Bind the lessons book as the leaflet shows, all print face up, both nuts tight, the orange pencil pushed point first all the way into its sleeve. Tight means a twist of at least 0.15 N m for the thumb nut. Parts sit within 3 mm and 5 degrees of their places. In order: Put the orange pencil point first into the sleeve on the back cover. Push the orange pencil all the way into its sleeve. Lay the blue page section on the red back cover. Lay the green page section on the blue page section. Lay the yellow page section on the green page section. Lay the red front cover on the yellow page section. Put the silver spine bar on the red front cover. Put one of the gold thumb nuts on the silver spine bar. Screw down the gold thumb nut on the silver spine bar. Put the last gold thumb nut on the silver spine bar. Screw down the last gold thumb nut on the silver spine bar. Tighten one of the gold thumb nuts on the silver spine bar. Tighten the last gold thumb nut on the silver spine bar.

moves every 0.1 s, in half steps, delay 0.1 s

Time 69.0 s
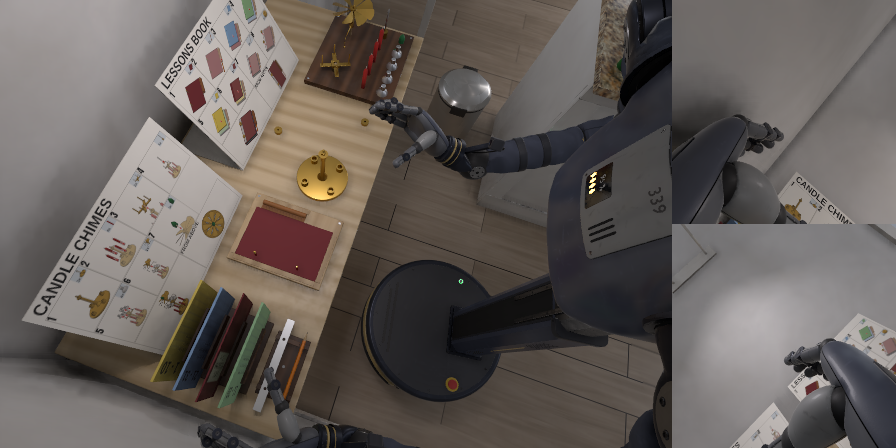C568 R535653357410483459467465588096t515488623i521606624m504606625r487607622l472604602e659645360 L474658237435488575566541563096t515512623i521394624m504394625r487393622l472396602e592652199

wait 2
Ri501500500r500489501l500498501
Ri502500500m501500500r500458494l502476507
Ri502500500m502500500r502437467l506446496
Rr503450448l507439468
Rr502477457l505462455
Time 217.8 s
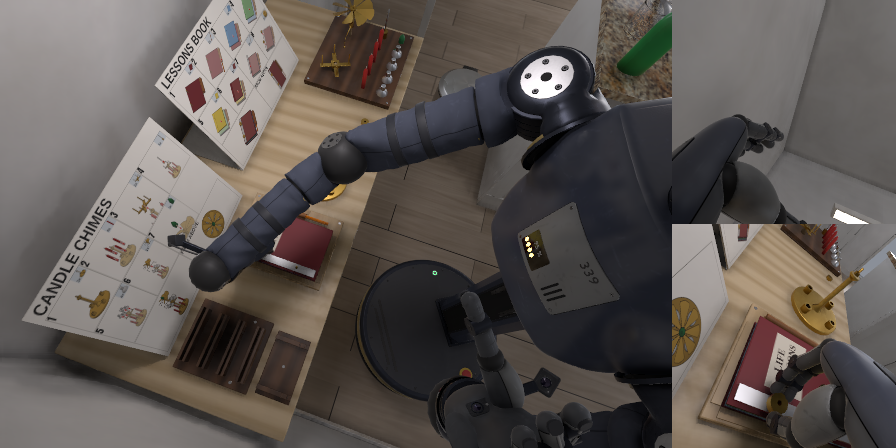C568 R464712314500600500534500594018t514529624i524562625m506563625r490543556l478542551e513647342 L537571252470430565489570570096t515512623i521394624m504394625r487393622l472396602e591683218

R500500500500388500500t500494500i500507500m500507500r500499502l500499501e504492581
R502502499502388499500r500499504l501498503
R500502500500388500500t501497500i500505500l501497504
R501500502500390500500t501499500r500499506l501499505e508468593
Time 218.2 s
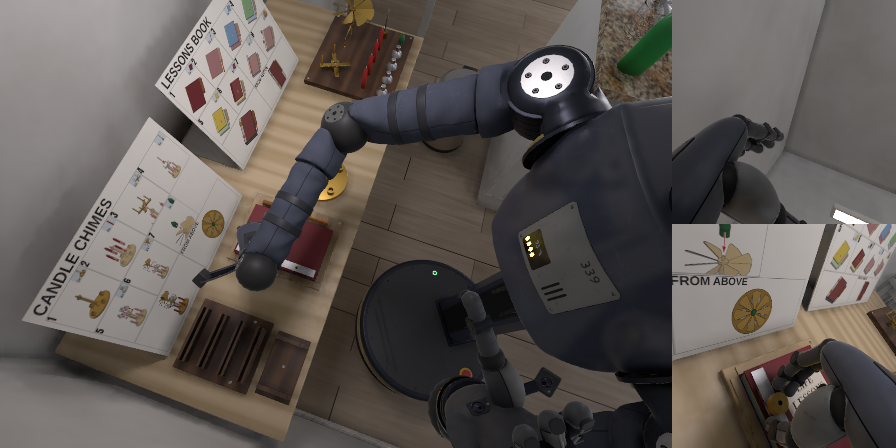C568 R464712314500600500453500588030t514524624i524569625m506569625r490541559l478540554e514645360 L537571252470430565489570570096t515512623i521394624m504394625r487393622l472396602e591683218

R500498503500390500500
R500500500500390500500r500499505l501499503e517456591
R500500500499388498500r500500502l500500502
R500500500499388498500r500500502l500500502
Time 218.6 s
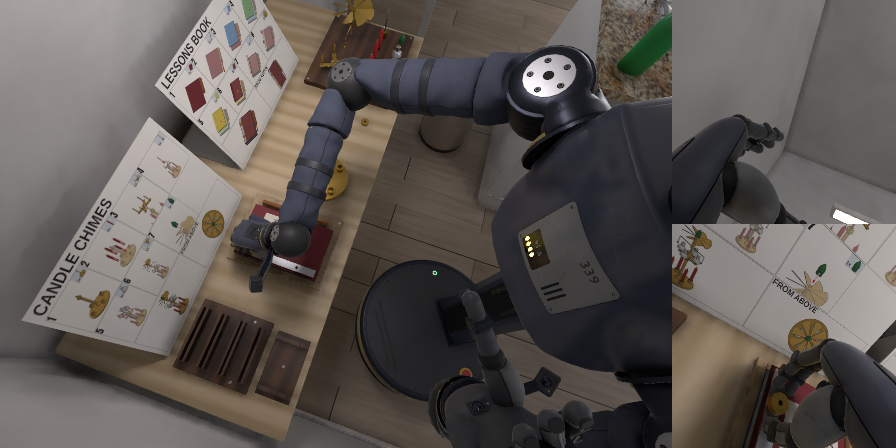C568 R464713314500600501403500525031t515524624i524570625m506570625r490540565l479539558e517636378 L537571252470430565489570570096t515512623i521394624m504394625r487393622l472396602e591683218

R498498501497390500500e520450565
R498498501497410502500t500507500i500492500m500492500
R496498501497454502500t500502500i500498500m500499500
Rt501508499i499496499m500496499r500500499l500500499
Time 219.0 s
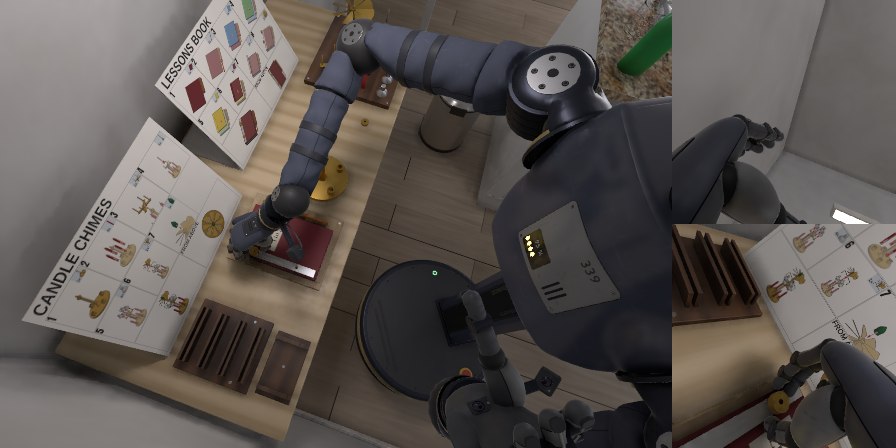C568 R464713314499600500407500464022t515528624i524565626m506565626r490540566l478539559e520628388 L537571252470430565489570570096t515512623i521394624m504394625r487393622l472396602e591683218

R497500500499500498500t500504500i500494500m500495500r501500500l501500500
Ri500496500m500495500r500500501
Rt500497500i500496500m500499500r500500501
Rt500503499m500498499
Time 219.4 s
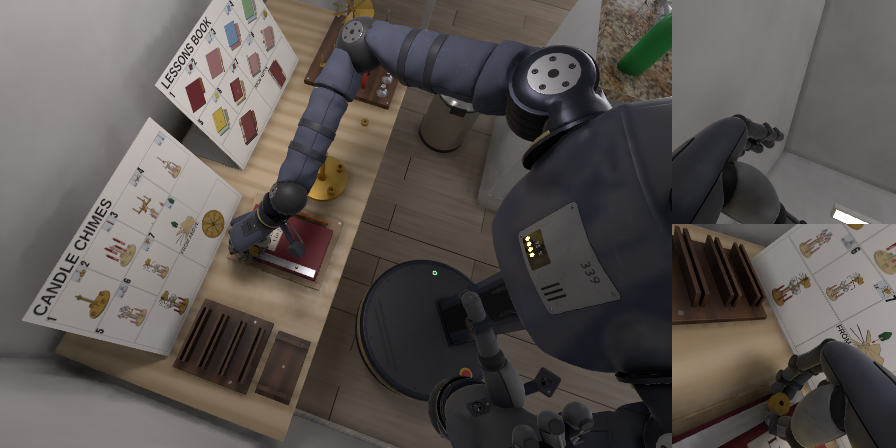C568 R464713314500600500407500464018t515529624i524561625m506563626r490540566l479539559e520628388 L537571252470430565489570570096t515512623i521394624m504394625r487393622l472396602e591683218

Rt501511497i499495499m500494498r500500497l500500498
Rt501517495i499493497m500491496
R500500500500522500500t501512497i499494498m500493498r500500497l501500497
R500500500500564500500t501512497i499494498m500493497r500500497e493530473
R499500498500598500500r500500497l501500497
